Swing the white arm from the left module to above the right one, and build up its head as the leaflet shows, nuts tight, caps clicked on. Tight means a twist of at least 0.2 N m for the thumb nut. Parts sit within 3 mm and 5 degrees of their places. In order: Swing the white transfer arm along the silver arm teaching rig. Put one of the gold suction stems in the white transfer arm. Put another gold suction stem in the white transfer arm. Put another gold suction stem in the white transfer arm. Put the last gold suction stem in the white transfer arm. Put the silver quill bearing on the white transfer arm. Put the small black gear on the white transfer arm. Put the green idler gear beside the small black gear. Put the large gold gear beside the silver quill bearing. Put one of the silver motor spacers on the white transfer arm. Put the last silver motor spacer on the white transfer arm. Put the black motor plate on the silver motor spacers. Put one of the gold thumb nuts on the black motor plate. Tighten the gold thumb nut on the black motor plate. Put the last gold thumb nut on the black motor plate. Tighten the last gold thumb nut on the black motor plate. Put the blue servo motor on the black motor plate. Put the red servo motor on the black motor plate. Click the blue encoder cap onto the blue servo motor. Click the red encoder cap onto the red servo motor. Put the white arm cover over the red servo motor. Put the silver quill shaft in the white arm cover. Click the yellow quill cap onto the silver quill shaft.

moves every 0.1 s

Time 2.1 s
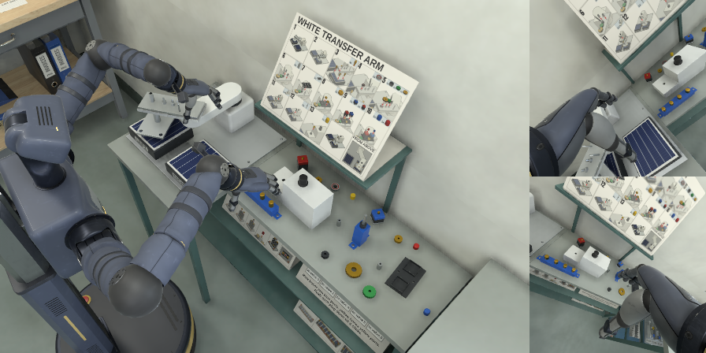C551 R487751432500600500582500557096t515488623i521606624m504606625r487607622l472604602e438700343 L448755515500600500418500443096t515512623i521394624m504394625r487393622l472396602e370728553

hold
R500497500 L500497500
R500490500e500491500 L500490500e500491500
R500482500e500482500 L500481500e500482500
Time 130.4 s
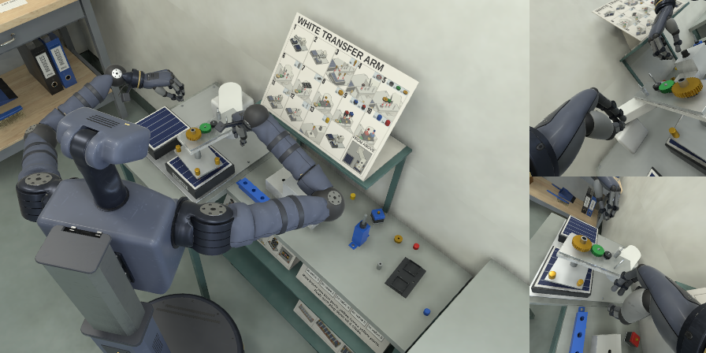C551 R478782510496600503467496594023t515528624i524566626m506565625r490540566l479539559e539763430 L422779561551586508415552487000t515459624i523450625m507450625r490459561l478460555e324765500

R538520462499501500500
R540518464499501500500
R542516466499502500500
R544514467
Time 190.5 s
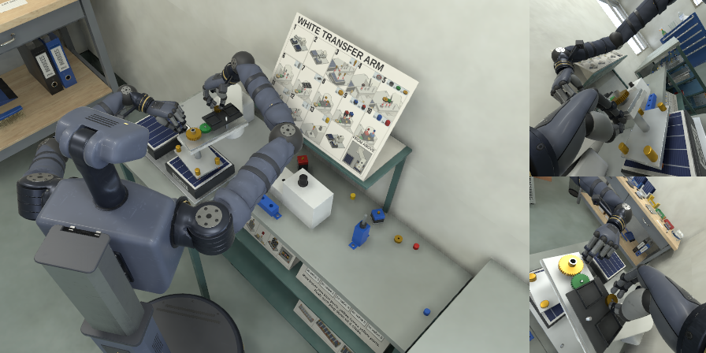C551 R455777548500600500413500549013t514532625i524561625m506560624r490540566l479539560e511738470 L425795534557579478426561530000t513462624i522455623m507451625r490459561l478460555e330778497

R503506499500545500500e522482483
R502506499500543500500e513479488
R502506499500542500500m500503502e505478493
R501506498500542500500t502501500e497474497
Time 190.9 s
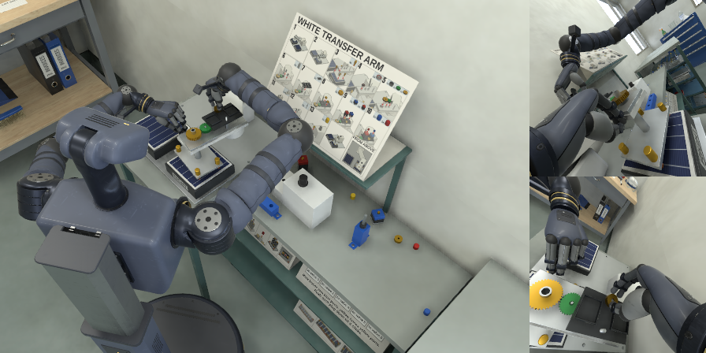C551 R456777548500600500458500591013t514533624i524561625m507560624r490540566l479539560e517729464 L425795534557579478426561530000t513462624i522455623m507451625r490459561l478460555e330778497

R501506498500543500500e489473502
R501506498500545500500m500503503e482479508
R501506499499549500500t502500500e473484514 Lt500497499
R501507499499553499500e464488519 Li503493503
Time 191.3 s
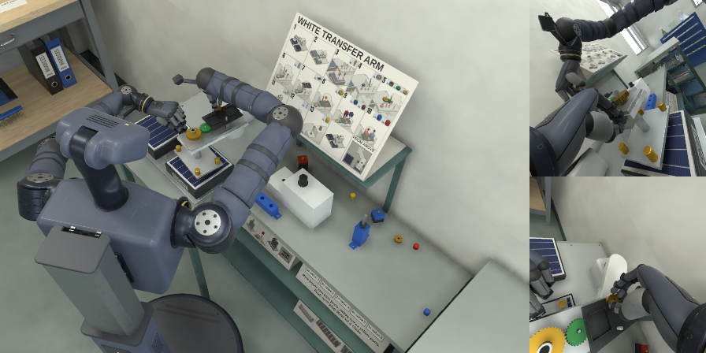C551 R455777548499600500525500597012t516533624i524561625m507561625r490540566l479539560e510720467 L425795534557579478426561530000t513462624i522455623m507451625r490459561l478460555e330778497

R502507499500557499500t500499500e456492522
R502507498500560499500e450498523
R501506498500561500500e446506523
R500506498499553500500t499500500e451511519
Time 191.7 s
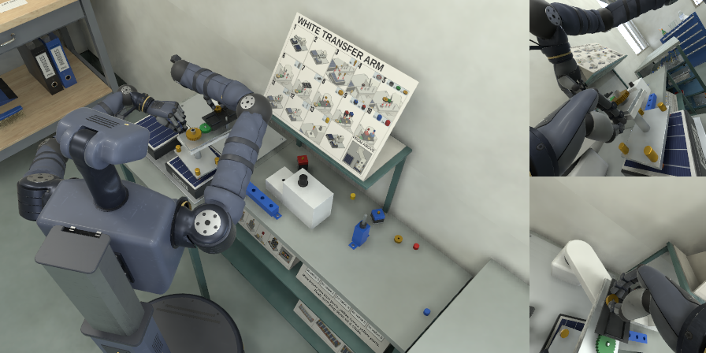C551 R456777548499600501590500544014t516533625i524561625m507561625r490540566l479539560e490718476 L425795535557579478426561530000t513462624i523455623m507451625r490459561l478460555e330778497

R500506498499531499500m499503502
R500507498500511499500m499502502
hold
Rm500501502
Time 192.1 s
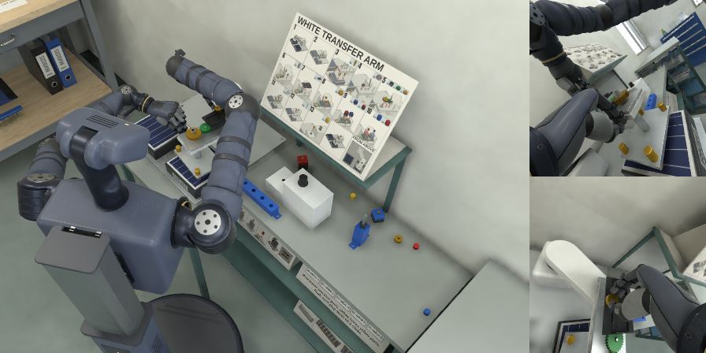C551 R456777548500600500596499527013t515533624i524561625m506561625r490540566l479539560e483719479 L425795535557580478426561530000t513462624i523456623m507451625r490459561l478460555e330778497

hold
hold
R500502499500475501500
R500498499499450501500
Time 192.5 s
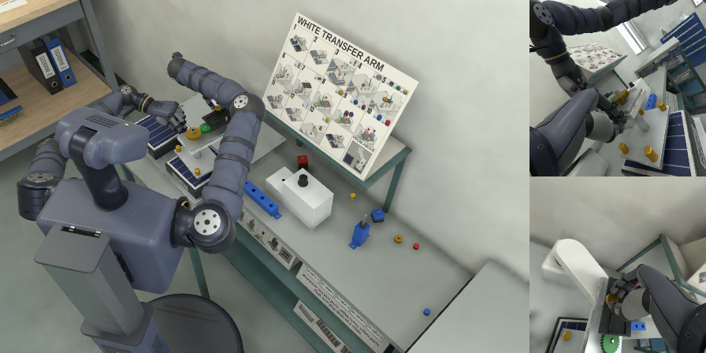C551 R455777548500600499587500549013t515533625i524561625m506561626r490540566l479539560e486719478 L425795535557579478426561530000t513462624i523455623m507451625r490459561l478460555e330778497

R501498499500440501500e554492478
R502499500501439501500
R501500499501440501500e549507476
R501500499501442501500m501501500e540508478
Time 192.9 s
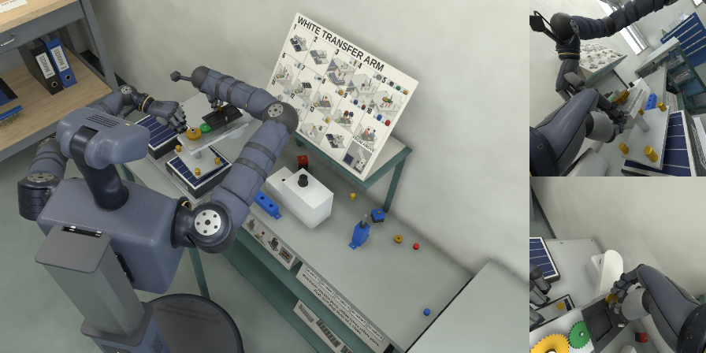C551 R456777548500600498517501598014t515533624i524561625m506563627r490540566l479539560e507718469 L425795535557579478426561530000t513462624i523455623m507451625r490459561l478460555e330778497

R501499499501448501500m500499499
R501499499501454501500m500498498
R501499499501457501500 Lt501497499
R501499499501458501500
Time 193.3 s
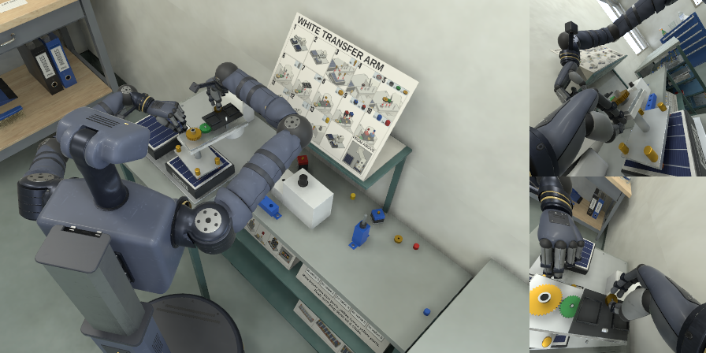C551 R456776548500600499452501588013t515533624i524561625m506561625r490540566l479539560e516725464 L425795535557579478426561530000t513462624i523455623m507451625r490459561l478460555e330778497

R501499500501458501500e499531507
R501501500501457500500e490540513
R501505500501453500500e476546520 Le500500500
R501508499500452500500e465537522
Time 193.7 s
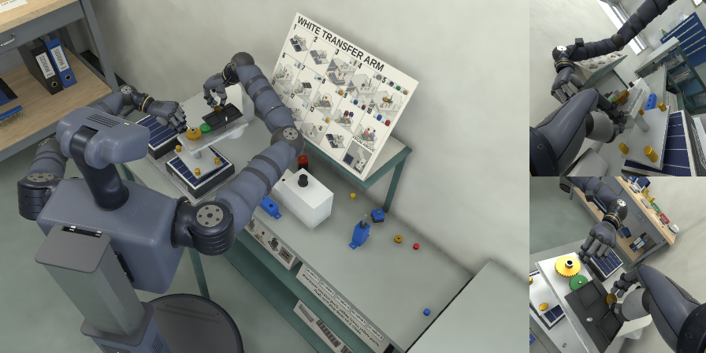C551 R456777548500600500408500540013t515533624i524561625m506561625r490540566l479539560e512741469 L425795535557580478426561530000t513462624i523455623m507451625r490459561l478460555e330778497

R500507498500482500500
R500506499500521499500
R502506499500543499500
R501505499500548500500t502500500 Li502493502
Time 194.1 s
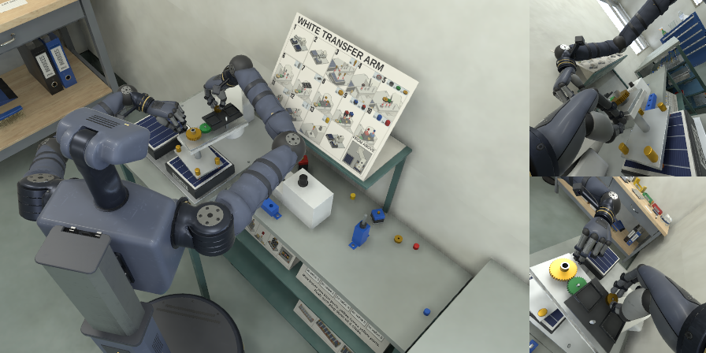C551 R456777548501600500424501564012t513534624i524561626m506561625r490540566l479539560e513745468 L425795534557580478426561530000t513462624i523456623m507451625r490459561l478460555e330778497

R500505499501548500500e517486488
R500505499501547500500t503499501e509481493
R500505499501546500500t504499501e500484500 Lt500497499
R500505499500546500500e491487507 Le501500499
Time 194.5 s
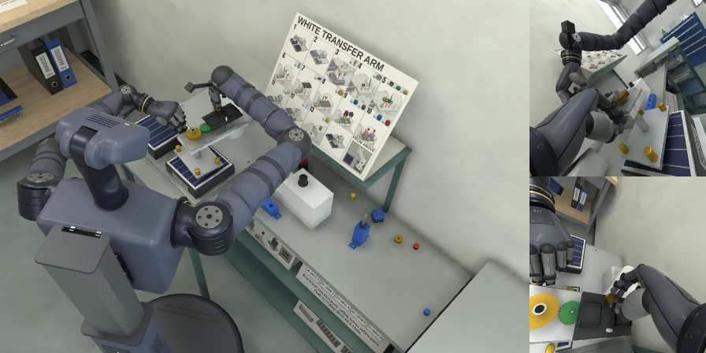C551 R456777548500600499482501598012t513534624i524561626m506561625r490540566l479539560e517739466 L425795534556580478426561530000t513462623i523455622m507451625r490459561l478460555e330778497

R499505499501551500500t504498501e481488513
R499505499501556500500t504498501e469490520
R499505500501559499500t504498501e460491523
R499505500501560499500t505497501e453496524
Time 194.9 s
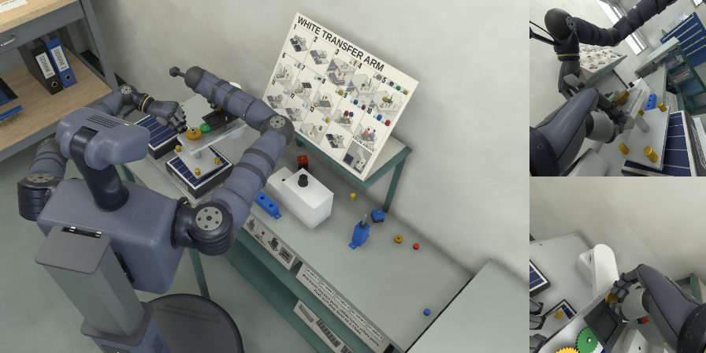C551 R456777548499600499559501580012t514534624i524561626m506561625r490540566l479539560e505734473 L425795534557579478426561530000t513462623i522455622m507451625r490459561l478460555e330778497

R499505500501561499500i500499500e447499523
R499504500501552499500t505497501i500499499e449487518
R499500501501511498500t505497501i500498499e486479502
R500496501501467499500
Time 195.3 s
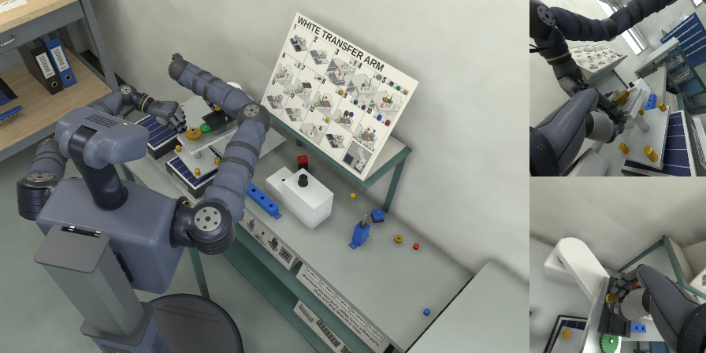C551 R456777548500600499586500550015t518532625i524560625m506563626r490540566l479539560e490729479 L424795535557579478426561530000t513462623i523454623m507451625r490459561l478460555e330778497

R501496500501444500500m501497499
R501497499501440500500t499500500i500500501
R500498499501440500500t497501500i500501501m500497499
R500499499501442501500t497502499m499500500
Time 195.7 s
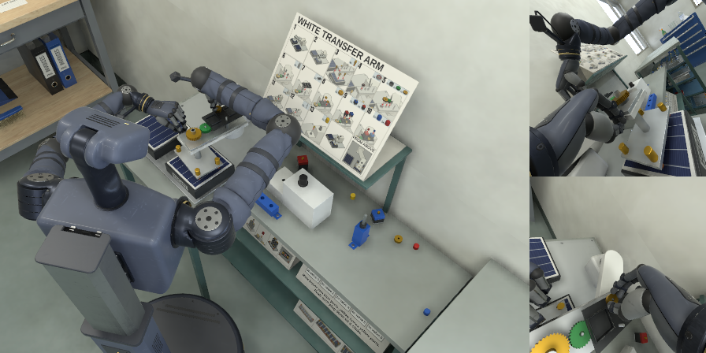C551 R455777548501600499517501599013t517532625i524560626m507560625r490540566l479539560e509730470 L425795535557579478426561530000t513462623i523455622m507451625r490459561l478460555e330778497

R501499499501447501500t498501499e528511482
R502499499501452501500
R501498500501454501500t499500500
R501499500500455501500
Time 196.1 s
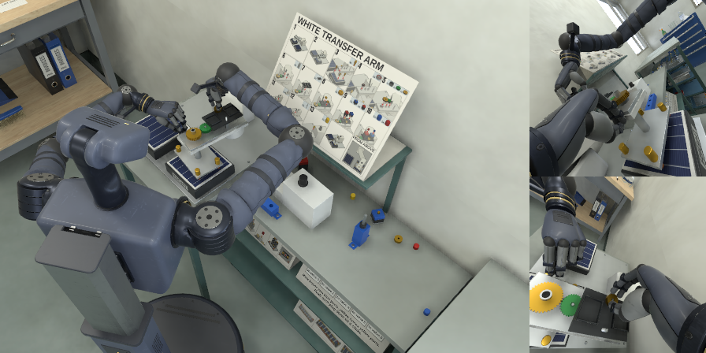C551 R455776548500600499448501586013t515533624i524560626m506560625r490540566l479539560e517736465 L425795535557579478426561530000t513462623i523455622m507451625r490459561l478460555e330778497

R501499500500455500500
R501502500501454500500e485513513
R501506500501453501500
R501508499500459501500e473505518
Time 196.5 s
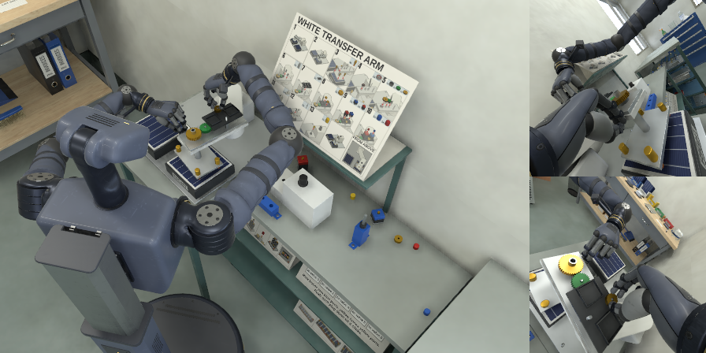C551 R456777548499600500406499535012t515533624i524561626m506559624r490540566l479539560e511742470 L425795535557579478426561530000t513462623i523455622m507451625r490459561l478460555e330778497

R500506499500491500500e495497503
R501506499500527499500m501503502e520491488
R502506499500544499500
R502506499500545500500m501504502
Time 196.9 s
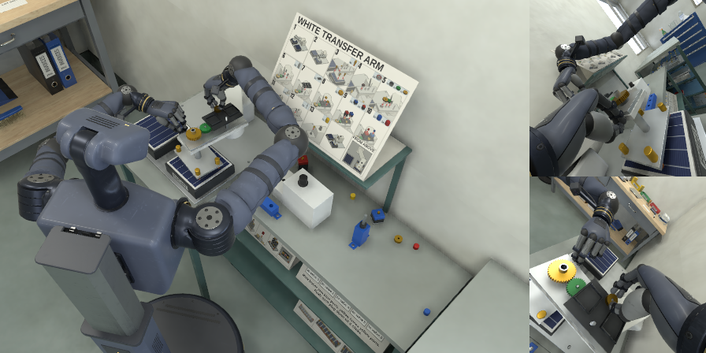C551 R456777548500600500424500566012t514533624i524561626m506559624r490540566l479539560e515738467 L425795534557579478426561530000t513462623i522455622m507451625r490459561l478460555e330778497

R501506499500544500500
R501506498500544500500t502501500m500504502e504476494
R501506498500544500500m500504503e496473499
R501506498500544500500e488477505
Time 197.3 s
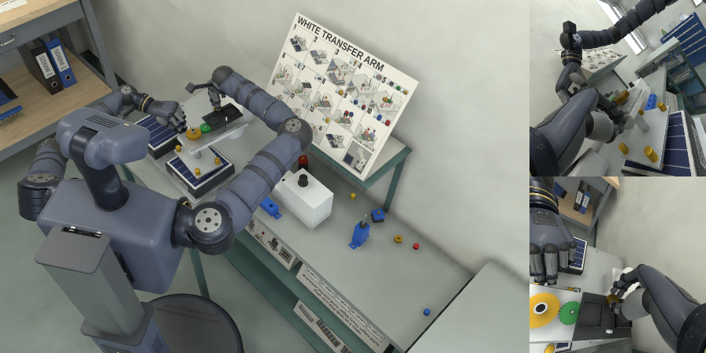C551 R455777548500600500478499598012t515533624i524561626m507560624r490540566l479539560e517728464 L425795534557579478426561530000t513462623i523455622m507451625r490459561l478460555e330778497

R501506499499548499500
R501506499499553499500
R501507499500557500500t500499500m500503503e462491521
R502507499500559499500e454494523
